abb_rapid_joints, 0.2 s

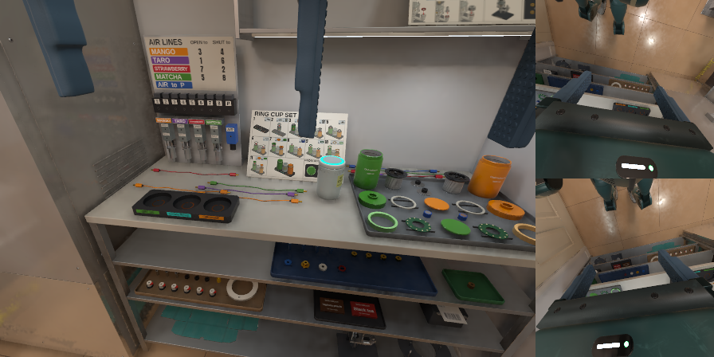R joints 133 19 -73 90 -44 115 -91, 284 -48 471, 0 0 -100, 0 100 0, 110. L joints -6 138 56 97 -30 113 -131, 270 227 495, 0 0 -100, 0 100 0, 110. Torso joints 405. Base. Head 9 28. Camera 119 14 511, 87 14 -47, 15 -99 0
T_ROB_R: MoveAbsJ [133.2,19.2,-72.8,90.5,-44.1,115.2,-91.3], vmax, fine, tool0;
T_ROB_R: g_MoveTo 110.0;
T_ROB_L: MoveAbsJ [-6.3,138.0,56.3,97.2,-30.1,113.3,-130.6], vmax, fine, tool0;
T_ROB_L: g_MoveTo 110.0;
Set_torso [404.6];
Set_base [0.0,0.0,0.0];
Set_head [8.8,27.9];

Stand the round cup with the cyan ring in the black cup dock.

T_ROB_R: MoveAbsJ [133.1,19.1,-72.9,90.2,-44.2,115.2,-91.5], vmax, fine, tool0;
T_ROB_L: MoveAbsJ [-6.4,138.0,56.2,97.0,-30.2,113.3,-130.8], vmax, fine, tool0;
Set_base [33.4,-7.6,4.6];
